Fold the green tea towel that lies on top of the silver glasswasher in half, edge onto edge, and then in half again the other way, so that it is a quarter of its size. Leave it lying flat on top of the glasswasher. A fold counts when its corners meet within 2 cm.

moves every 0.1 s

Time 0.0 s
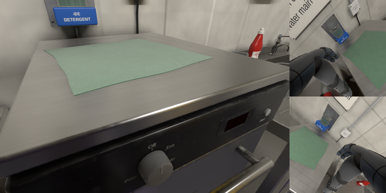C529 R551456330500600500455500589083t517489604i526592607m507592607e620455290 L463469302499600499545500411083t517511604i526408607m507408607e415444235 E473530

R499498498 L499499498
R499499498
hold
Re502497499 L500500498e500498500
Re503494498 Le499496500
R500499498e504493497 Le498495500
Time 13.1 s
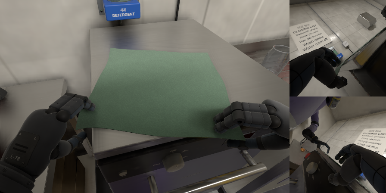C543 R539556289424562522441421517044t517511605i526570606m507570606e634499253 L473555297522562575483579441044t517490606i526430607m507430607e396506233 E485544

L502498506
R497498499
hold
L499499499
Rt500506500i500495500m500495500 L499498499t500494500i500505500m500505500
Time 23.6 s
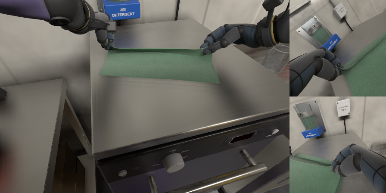C543 R545546350424565498503507600000t518533606i526545607m507545607e618477280 L476544357503595531490531406000t516464604i526457606m507457606e432483262 E485544

R501498505t498484500i500515500m500516500 L498498506507500500500t501518501i500484500m500481500
R500498507t499483500i500518500m500517500 L499498507508500499500t501521502i500480500m500482500
R499497509t499488500i500511500m500510500 L501498508509500498500i500484499m500485499
R499498510t500496500i500505500 L503499509510500499500t500505500i500488499m500489499
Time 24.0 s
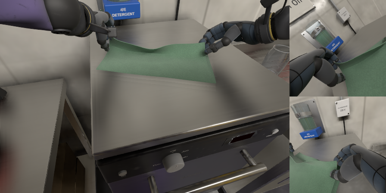C543 R546546354424565498503507600029t516518606i526562606m507562606e617479281 L476543361505590543491543410031t517483606i526436606m507436606e434489261 E485544

R499498511 L505500509510500499500i500495500m500495500
R497498512i500499500 L509500507507501499500i500502501m500502501
R495498512 L514499505i500505501m500505501
R490499511e488510506 L522498502501502500500e527509499
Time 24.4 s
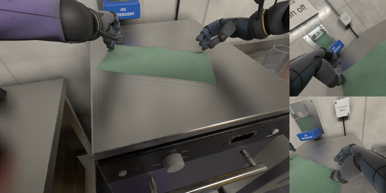C543 R545546359425566498503507600029t517518606i526562606m507562606e614480283 L480544365506587549490550414031t517482605i526435606m507435606e440492261 E485544

R485498509e485507508 L529499498500503500500e528511497
R482497505 L533499494500503500500e529509497
R481493503 L535496492501502500500e527503498
R485487500 L529488490501502500500
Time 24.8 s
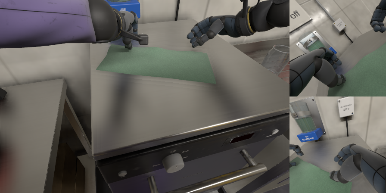C543 R538546362425566498503507600029t517518606i526562606m507562606e608481286 L494544364508587549487550414029t517482605i526438607m507438607e451496260 E485544

R492481497 L521481489500502500500
R498481495502497498500 L508482491500502500500
R503486494505494495500 L500487493500503500500
R506488493507491493500 L495489495500504500500
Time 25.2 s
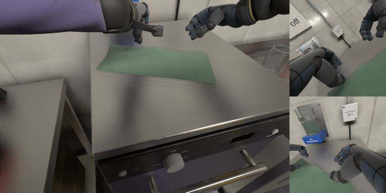C543 R537539362427568497499503600029t517518606i526562606m507562606e609474287 L500538361509587549484550415029t517482605i526438607m507438607e447493261 E485544

R508488491507489493500 L495489495500506500500
R510486489508488492500 L493489494499506500500
R510486488508487491500 L493489493499506500500
R510485488509487491500 L493489492500506500500e484497499
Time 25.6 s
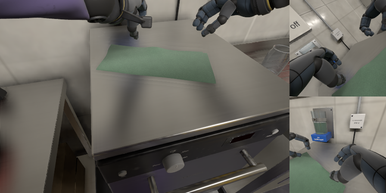C543 R542535358437577493481493598029t517518606i526562606m507562606e615473284 L497533359513587547476549416029t517482605i526438607m507438607e439489262 E485544

R511486487509487491500 L492490492500506500500e484499498
R513486487509487491500 L492491492499506499500
R513487486508487491500 L492491492500506500500
R514487485508487491500 L492493491500506500500
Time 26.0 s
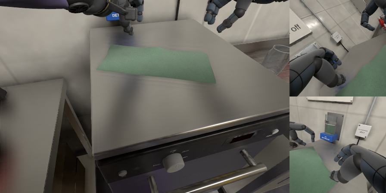C543 R548530353449586492461485591029t517518606i526562606m507562606e621471279 L495530357517587546469549418029t517482605i526438607m507438607e431488261 E485544

R514487485509487491500 L492493491499506500500
R515488484509487491500e512493489 L491494491499506500500
R515488483509487491500 L491494491500506500500
R516488483508487491500 L490496490500506500500
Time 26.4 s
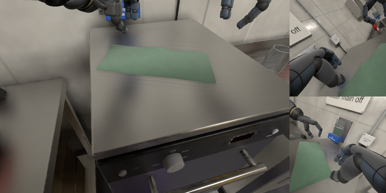C543 R555525347462593496442480579029t517518606i526562606m507562606e627469273 L491528353521588543461548421029t517482605i526438607m507438607e425484260 E485544

R517488483508487491500 L490496490499506500500
R518489482509487491500 L490498489499506500500
R518490482509488491500 L490498489500506500500
R517490482508489492500 L490499490500506500500
